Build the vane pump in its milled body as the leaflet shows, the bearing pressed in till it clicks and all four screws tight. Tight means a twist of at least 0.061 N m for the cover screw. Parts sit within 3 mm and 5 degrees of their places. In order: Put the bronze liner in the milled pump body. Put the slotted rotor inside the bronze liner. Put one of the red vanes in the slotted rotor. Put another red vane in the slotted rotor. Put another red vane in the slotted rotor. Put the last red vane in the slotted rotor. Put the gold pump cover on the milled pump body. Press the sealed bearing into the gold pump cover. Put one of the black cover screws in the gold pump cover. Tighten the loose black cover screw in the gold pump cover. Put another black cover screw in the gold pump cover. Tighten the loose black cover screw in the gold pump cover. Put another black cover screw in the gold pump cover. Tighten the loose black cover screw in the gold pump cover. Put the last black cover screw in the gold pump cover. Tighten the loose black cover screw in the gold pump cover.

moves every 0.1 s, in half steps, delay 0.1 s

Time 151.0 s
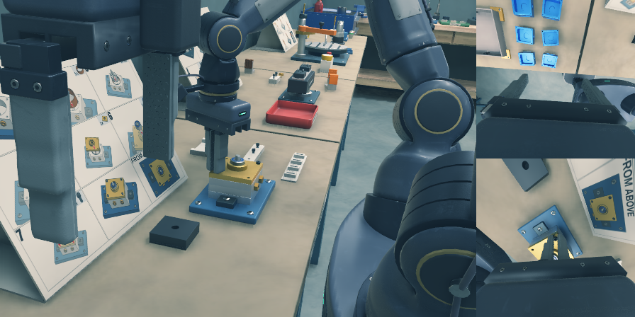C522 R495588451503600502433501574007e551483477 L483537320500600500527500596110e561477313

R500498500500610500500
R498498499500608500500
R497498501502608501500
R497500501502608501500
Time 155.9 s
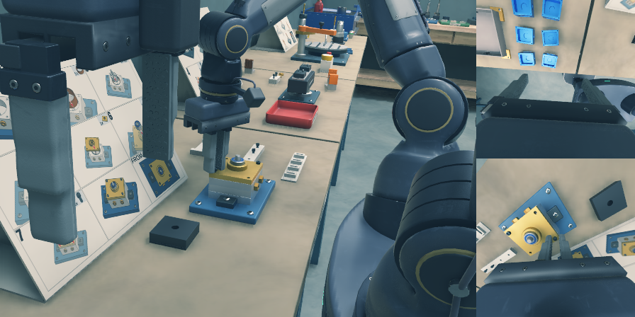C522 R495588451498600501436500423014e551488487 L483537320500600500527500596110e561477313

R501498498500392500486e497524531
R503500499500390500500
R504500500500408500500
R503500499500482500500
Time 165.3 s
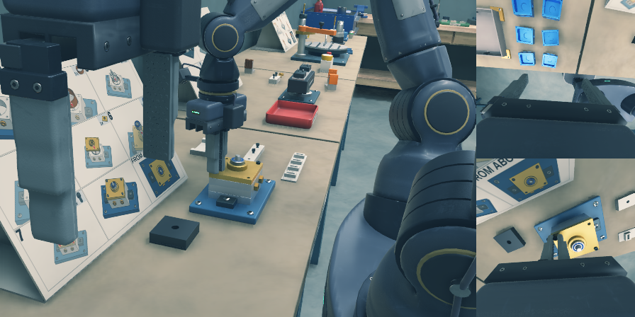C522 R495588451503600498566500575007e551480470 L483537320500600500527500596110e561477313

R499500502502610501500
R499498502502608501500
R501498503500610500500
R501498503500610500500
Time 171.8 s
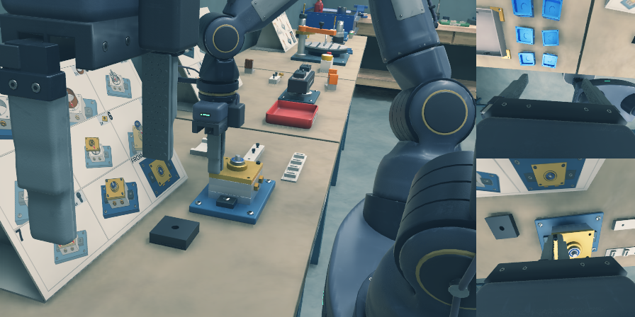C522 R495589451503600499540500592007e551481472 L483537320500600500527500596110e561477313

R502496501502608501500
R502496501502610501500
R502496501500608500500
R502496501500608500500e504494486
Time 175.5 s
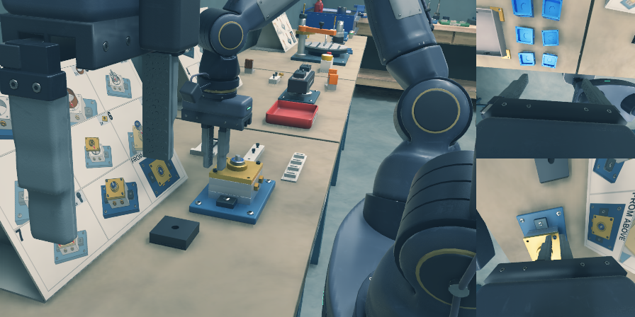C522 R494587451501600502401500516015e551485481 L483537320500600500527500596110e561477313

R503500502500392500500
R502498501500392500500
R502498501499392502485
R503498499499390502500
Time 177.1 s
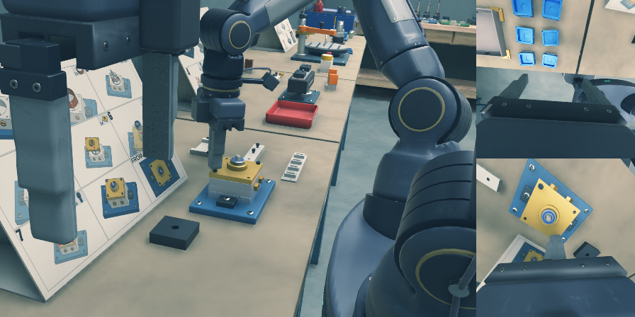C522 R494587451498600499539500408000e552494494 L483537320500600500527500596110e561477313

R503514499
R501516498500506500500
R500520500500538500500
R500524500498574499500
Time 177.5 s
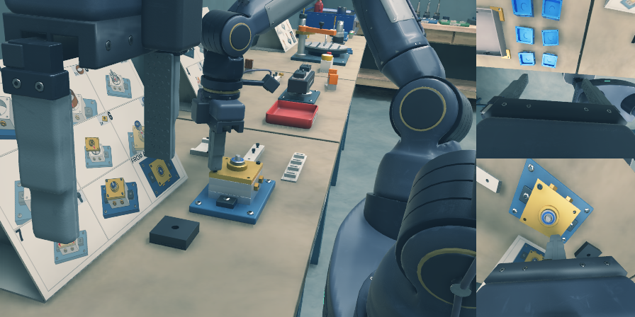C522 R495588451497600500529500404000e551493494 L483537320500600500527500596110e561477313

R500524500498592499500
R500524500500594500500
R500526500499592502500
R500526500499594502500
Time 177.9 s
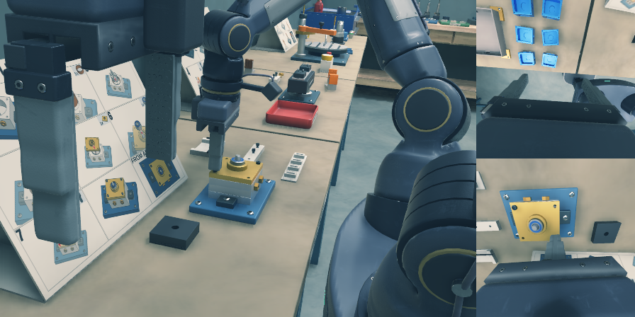C522 R495588451498600501469501405000e551490490 L484537320500600500527500596110e561477313

R500524500498592499500
R500524500498594499500
R500526500500594500500
R500526500500594500500
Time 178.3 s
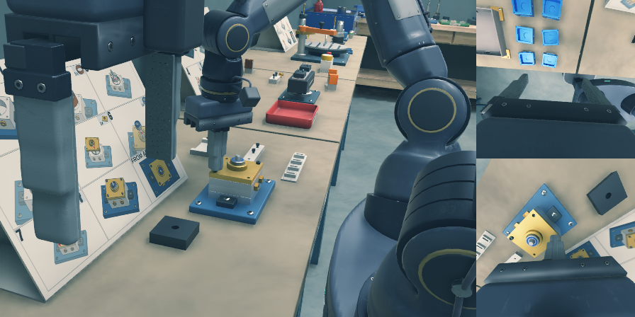C522 R495588451499600502415500447000e551487485 L484537320500600500527500596110e561477313

R500524500499594502500
R500524500499594502500
R500526500500594500500
R500526500498596499500
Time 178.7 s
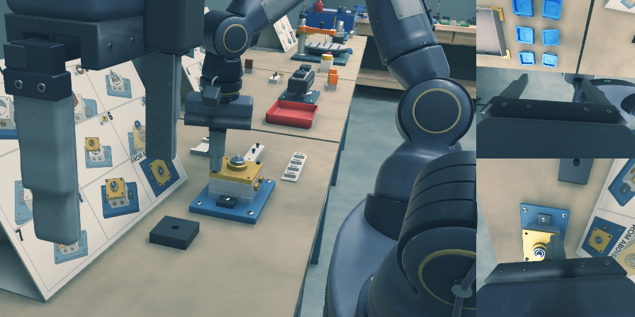C522 R495588451500600503402499522000e551484479 L484537319500600500527500596110e561477313

R499526502498594499500
R499526502500594500500
R499526502500594500500
R499526502500594500500
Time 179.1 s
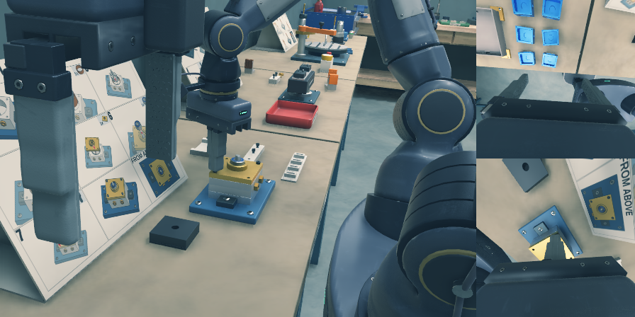C522 R495588451502600502440500580000e551482476 L484537319500600500527500596110e561477313

R499526502500594500500
R499526502500594500500
R499526502498592499500
R499526502498592499500
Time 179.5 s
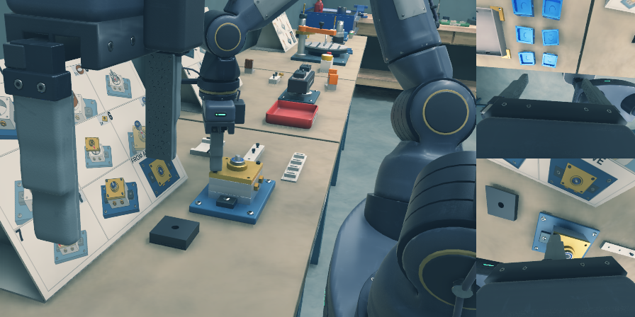C522 R495588451503600500506500600000e551481472 L484537319500600500527500596110e561477313

R501526503500592500500
R501526503500594500500
R501526503500594500500
R501526503498594499500
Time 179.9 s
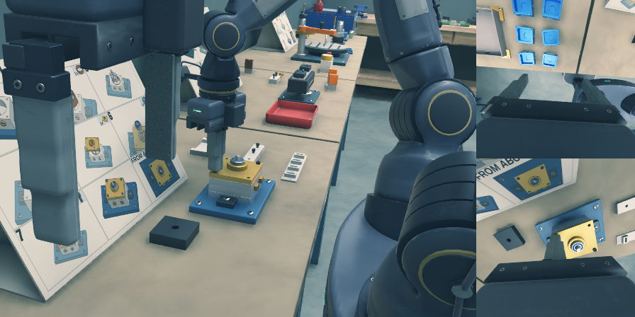C522 R495588451501600499568500573000e552479468 L484537319500600500527500596110e561477313

R501526503498594499500
R502526501500594500500
R502526501501594498500
R499500502500500500500
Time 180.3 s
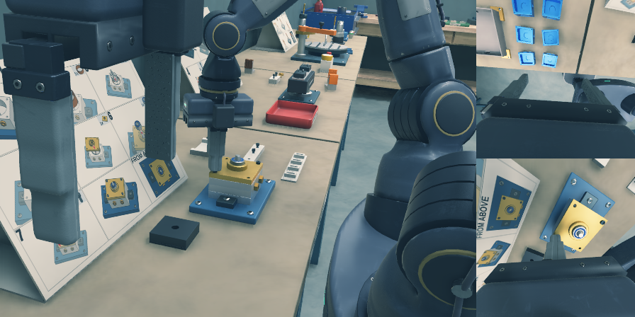C522 R494588451500600498598501521000e552478464 L483537319500600500527500596110e561477313

hold
hold
hold
hold
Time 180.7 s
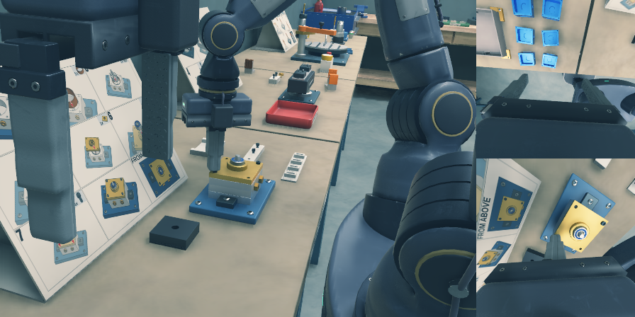C522 R494588451500600498596500530000e552478464 L483537320500600500527500596110e561478313

hold
R503490499500498500500
R503478499500494500514
R503464507499484502506
R506458520499474502507
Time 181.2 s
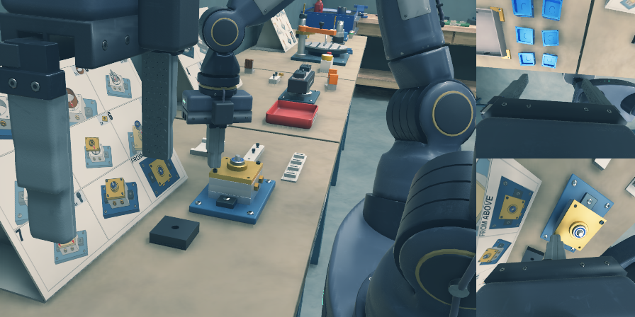C522 R494585451500600498595500532000e554477464 L483537320500600500527500596110e561477313

R514470542500470500500
R523488559502468501494
R527504568502464501500
R527514571500462500504
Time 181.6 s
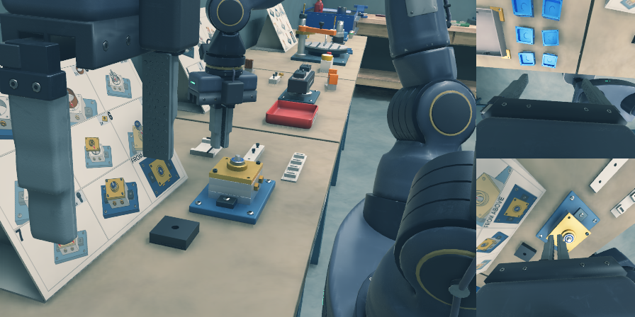C522 R497579461500600498584501554006e562476470 L483537320500600500527500596110e561477313

R525518570500462500500
R524518571502462501500
R527518571502464501500
R529520572502464501504
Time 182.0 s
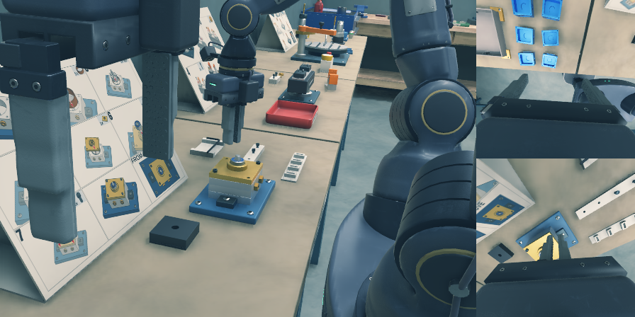C522 R502583474500600498568501574010e565477473 L483537320500600500527500596110e561477313

R524520571502462501500
R520520571502462501500
R520518571502462501500
R524516571502462501504
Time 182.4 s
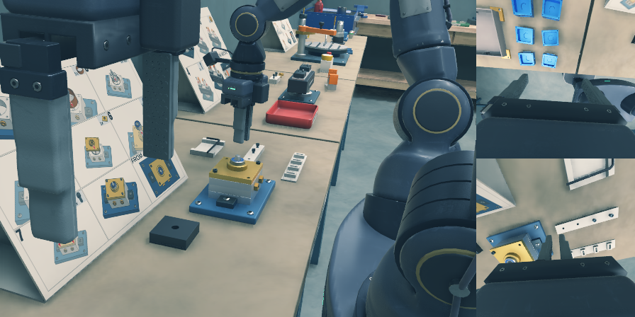C522 R507587490500600499544501590014e566479478 L483537320500600500527500596110e561477313

R526516572502462501500
R525520567500464500500
R522520556500466500500
R520520545502470501500
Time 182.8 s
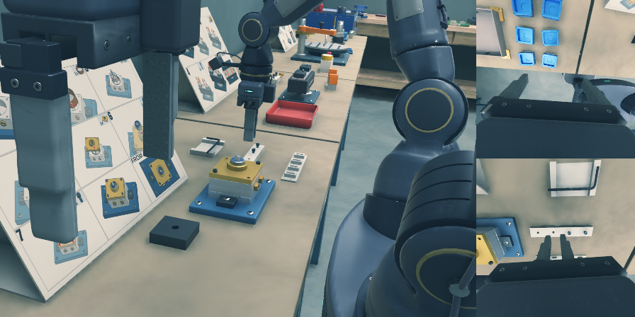C522 R512591505500600499518501598018e566481482 L483537320500600500527500596110e561477313

R510520525502482501500
R504520509503490499505
hold
R501502498500500500500
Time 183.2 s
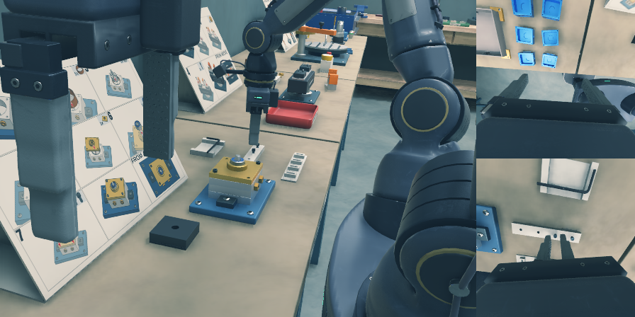C522 R514596512500600500502501600018e564483486 L483537320500600500527500596110e561477313

R503500499500500500497
R503500499500500500500
hold
hold
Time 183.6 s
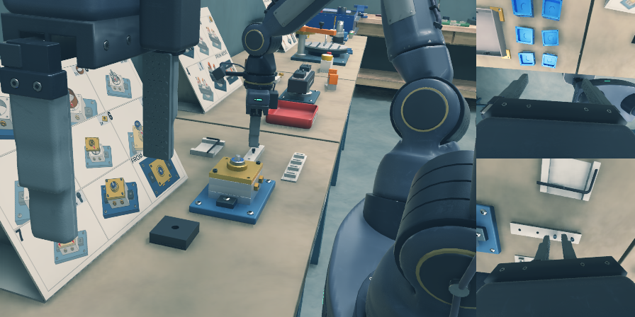C522 R514597512500600500501500600021e564483486 L483537320500600500527500596110e561477313

hold
hold
R503504499
R504510498
R504514498
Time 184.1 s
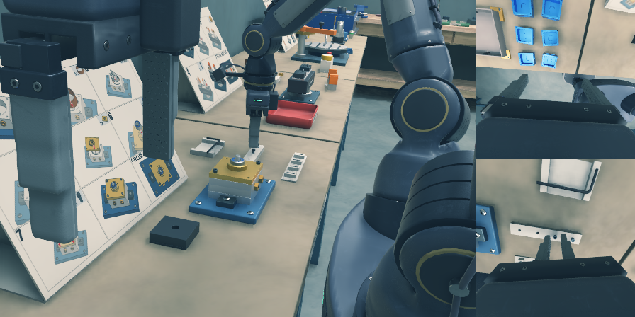C522 R514597512500600500501500600020e564483486 L483537320500600500527500596110e561477313

R503514499
R503508499
R503504499
hold
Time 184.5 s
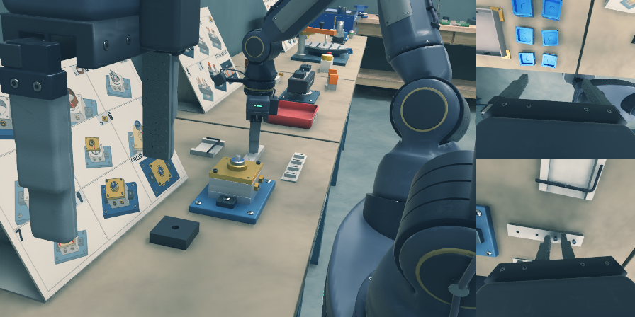C522 R514600512500600500501500600020e562484487 L483537320500600500527500596110e561477313

hold
R501498498500500500480
hold
hold
hold
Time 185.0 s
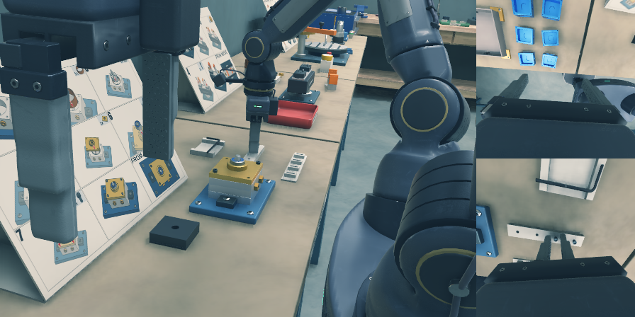C522 R514600511500600500501500600011e562484487 L483537320500600500527500596110e561477313

hold
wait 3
R503488499
R502476497
R500466493500494500500
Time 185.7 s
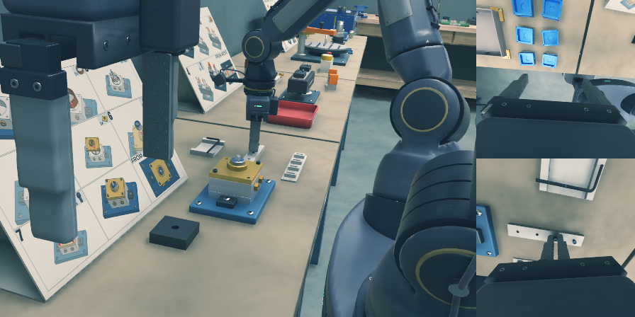C522 R514599511500600500501500600007e563483486 L483537320500600500527500596110e561477313

R496462488500488500500
R489462468500484500500
R481466444500480500500
R474472423500476500500
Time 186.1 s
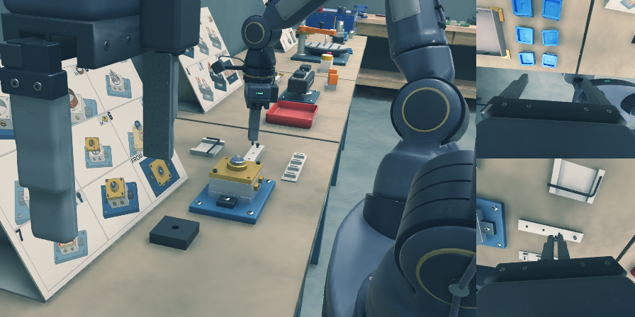C522 R513592508500600500494500600007e567481483 L483537320500600500527500596110e561477313

R469476408500472500500
R468474403499470502500
R469472406497472501500
R472474412498474499500
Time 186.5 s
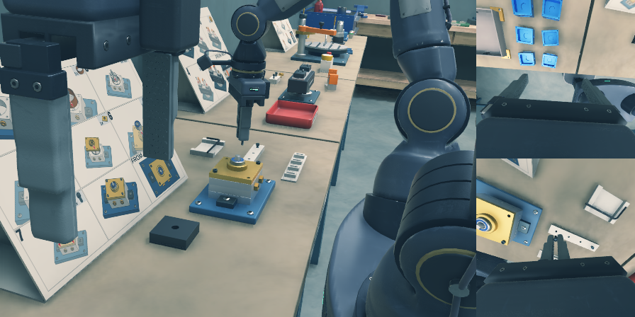C522 R505585486500600500471500596007e567479478 L483537320500600500527500596110e561477313

R473478418500474500500
R479484431500478500500
R488494451497484501500
R495506474497490501500
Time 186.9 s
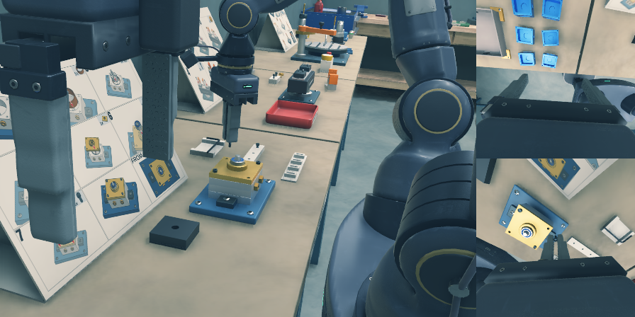C522 R500581470500600500454500589007e564478476 L483537320500600500527500596110e561477313

R501512491
R503510499500498500500
hold
hold
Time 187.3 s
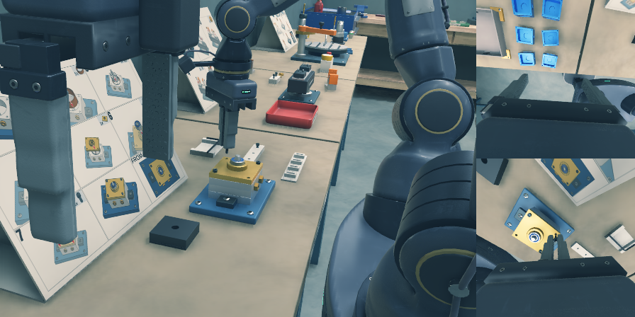C522 R499583468500600499451501587007e562479476 L483537320500600500527500596110e561477313

hold
R501500498498500499500
R501504498499500495500
R501508498499500495500
R503508499
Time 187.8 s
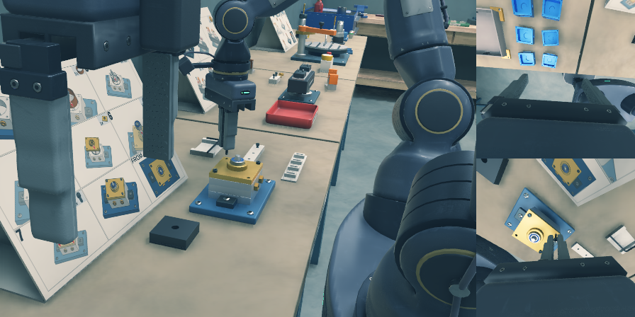C522 R499584468502600498451503587007e561479476 L483537320500600500527500596110e561477313

R502508501
R502508501
R500508500
R500508500
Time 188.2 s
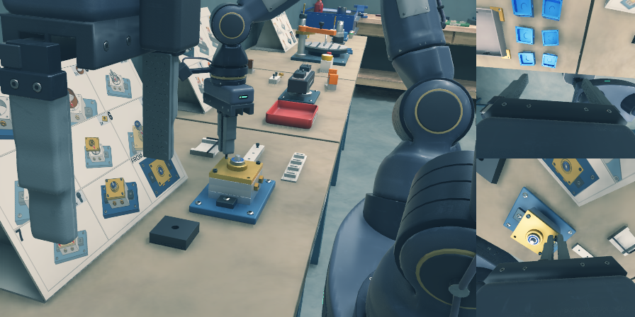C522 R499586468503600498451503587007e559480477 L483537320500600500527500596110e561477313

R503508499
R503508499
R500506500
R503498499500500500500
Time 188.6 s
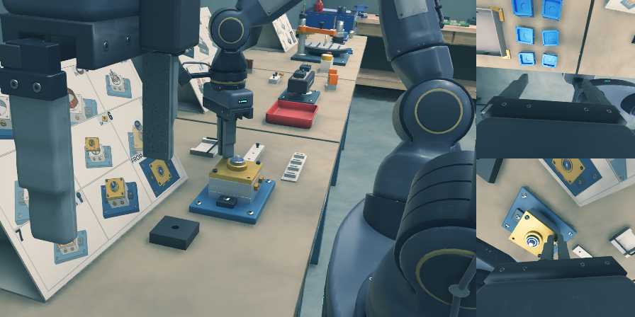C522 R499588467503600498451504587008e558480477 L483537320500600500527500596110e561477313

R502498501
hold
hold
hold
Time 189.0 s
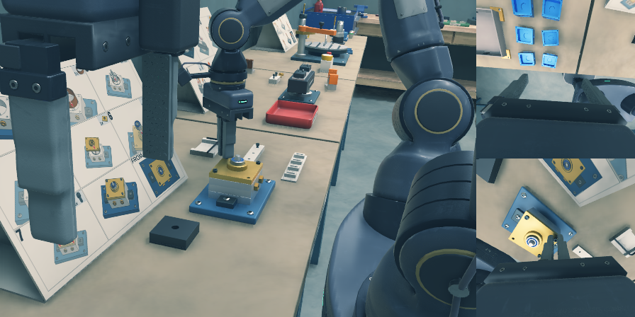C522 R499588467504600498451504587007e558480477 L483537320500600500527500596110e561477313

hold
R500500500499542502500
R500500500499586502500
R499500497500600500500
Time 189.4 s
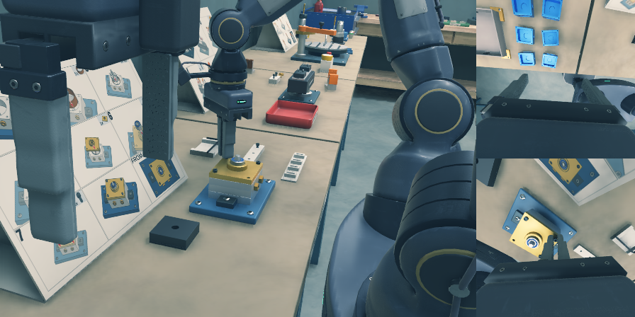C522 R499588468503600497463504593007e558480477 L483537320500600500527500596110e561477313

R499500497500602500500
R498500496500602500500
R499500495499602502500
R499498495499600502500
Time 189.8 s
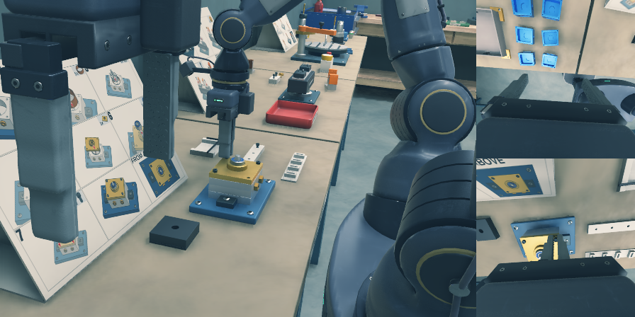C522 R499588468501600497547503588007e559478472 L483537320500600500527500596110e561477313

R499498495499602502500
R497498493499604502500
R495498492499602502500
R495498492499602502500
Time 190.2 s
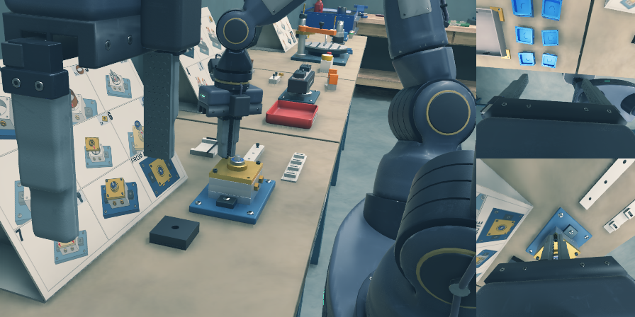C522 R499588468498600498596502529007e559477468 L483537320500600500527500596110e561477313

R494498494500600504500
R494498494500602504500
R493498496498602503500
R492500498498600503500
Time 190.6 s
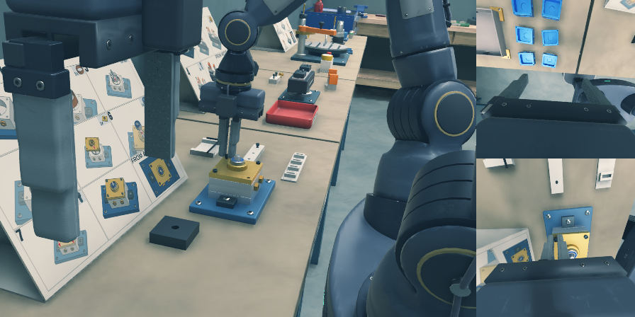C522 R500588468497600501593503463007e558476464 L483537320500600500527500596110e561477313

R492500498501600503500
R491500499502602504500
R491500499502596504514
R490500501500560504508
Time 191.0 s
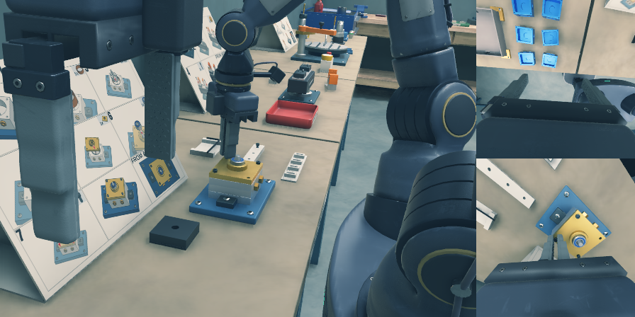C522 R500588468499600503541503409007e556475457 L483537320500600500527500596110e561477313

R492500502500522504500
hold
hold
R503498499
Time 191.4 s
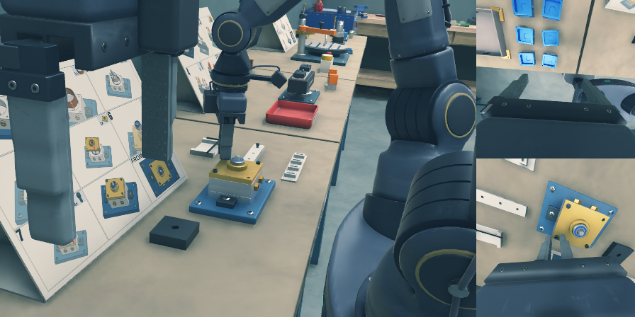C522 R498588468498600503515504401015e555475455 L483537320500600500527500596110e561477313

hold
hold
R502500501500454500500
R503500499500408500500
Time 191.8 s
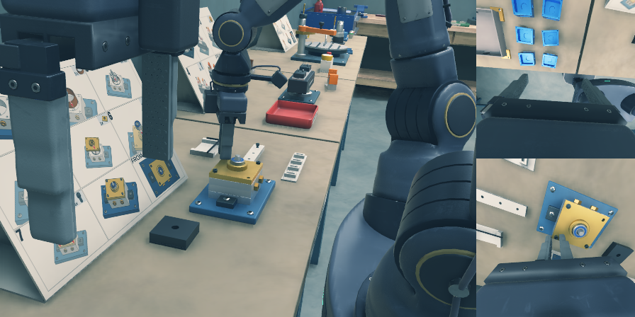C522 R498588468498600503529504404015e555475456 L483537320500600500527500596110e561477313

R503500499500394500500
R503498499500392500500
R504500498500390500500
R505500499499392502500
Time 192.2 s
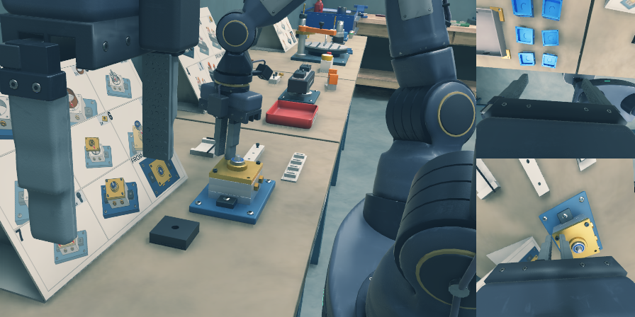C522 R498588468496600501585504447015e557475462 L483537320500600500527500596110e561477313

R505500499500392500500
R504502498500394500500
R503502499498392499500
R503500499498392499500
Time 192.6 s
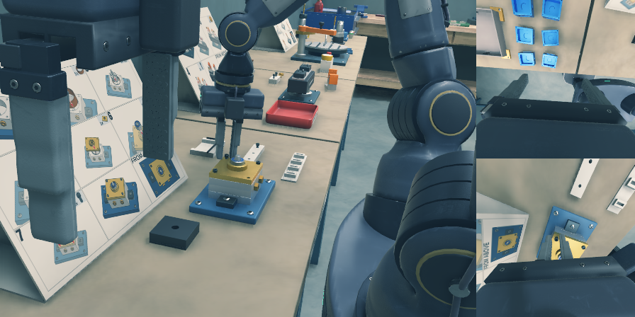C522 R499589467497600498597504525015e559477468 L483537320500600500527500596110e561477313

R501500498500390500500
R501500498500390500500
R503498499500392500500
R504498500500392500500
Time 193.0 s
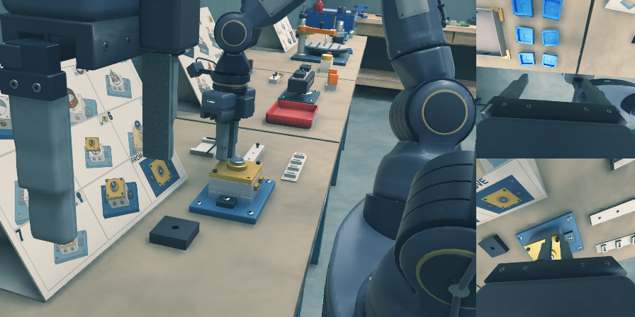C522 R499589467501600496536503593015e558479473 L483537320500600500527500596110e561477313

R503498502499394502500
R503498502500392500500
R503500502500390500500
R502500501500392500500
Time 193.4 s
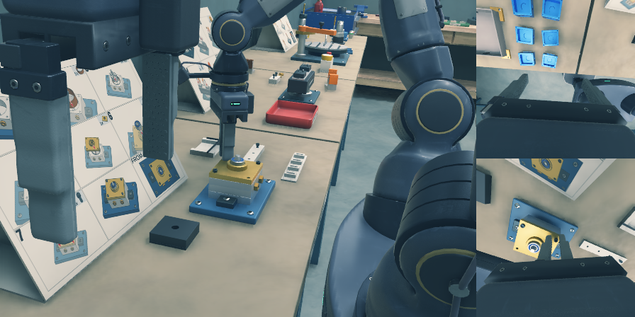C522 R499588467503600497466504594015e558480476 L483537320500600500527500596110e561477313

R502500501500392500500
R503500502500390500500
R504498500500392500500
R503498499500392500500
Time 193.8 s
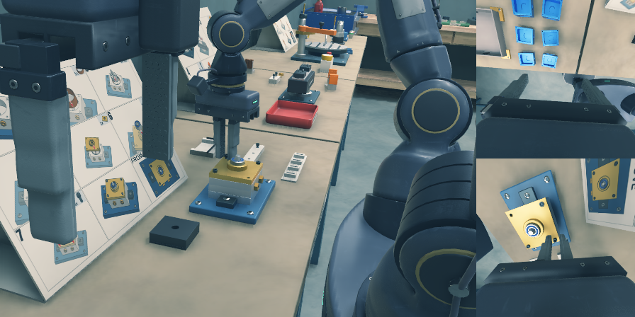C522 R500589468504600501404504528015e557482480 L483537320500600500527500596110e561477313

R502500501499394502500
R502500501499392502500
R502498501500392500500
R502498501500392500500
